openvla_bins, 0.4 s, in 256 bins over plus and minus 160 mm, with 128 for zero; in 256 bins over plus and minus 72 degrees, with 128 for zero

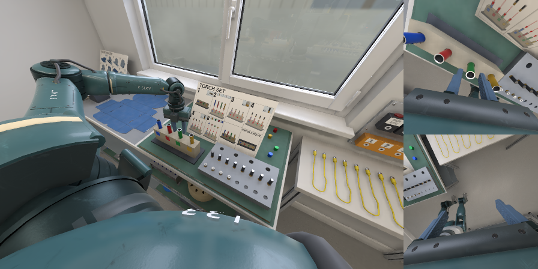R 481 70 54, 0 72 70, 79 43 -44, 110. L -107 -22 644, -2 74 67, 97 18 -16, 36. Base. Head 38 44. Camera 587, 0 -72 -70

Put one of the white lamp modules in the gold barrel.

128 128 128 128 128 128 255 139 139 89 129 129 129 62 128 128 128 128 128
